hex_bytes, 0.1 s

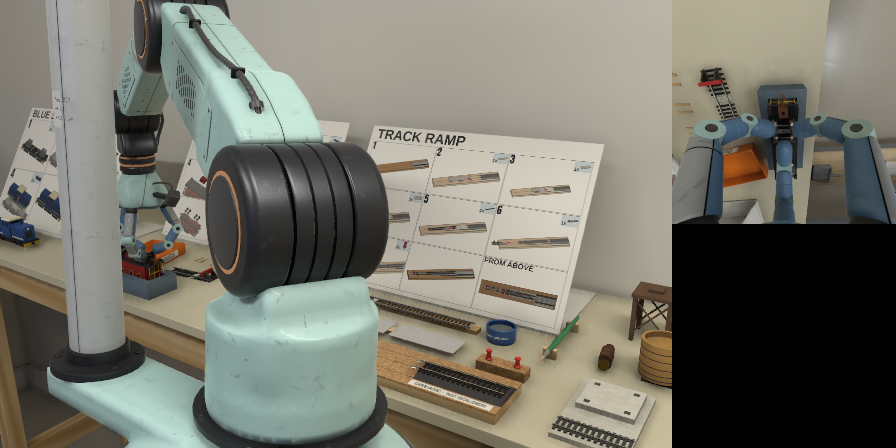R -347 383 1100, -2 100 -3, -93 -3 -37, 18, tips 0 -19 133, 17 9 133, -11 7 130. Base. Camera 451, -1 29 96, 100 2 0

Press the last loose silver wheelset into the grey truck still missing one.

7FA80580D800800800FA5800800800800800800800800800800800800
